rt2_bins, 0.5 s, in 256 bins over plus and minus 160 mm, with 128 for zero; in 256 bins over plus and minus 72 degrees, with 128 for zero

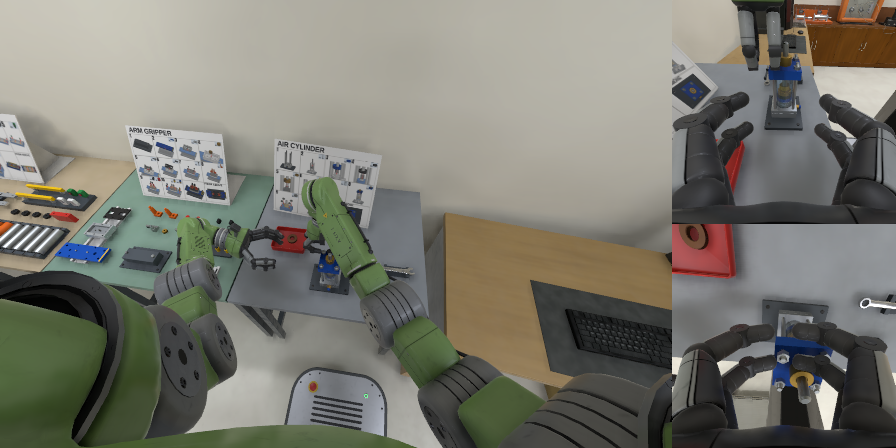R 500 107 151, 0 0 -100, 12 -99 0, 15, tips 18 -16 130, 18 16 131, -18 16 131, -18 -16 130. L 461 259 160, 0 -97 -26, -100 0 0, 72, tips 18 44 147, 18 -44 147, -18 -43 147, -18 44 146. Base. Camera 106 13 843, 58 8 -81, 14 -99 0

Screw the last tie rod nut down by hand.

0 121 138 128 129 128 213 224 128 128 128 128 128 128 128 128 128 128 128 128 128 128 128 128 128 128 110 128 128 128 128 128 128 128 128 128 128 128 128 128 128 128
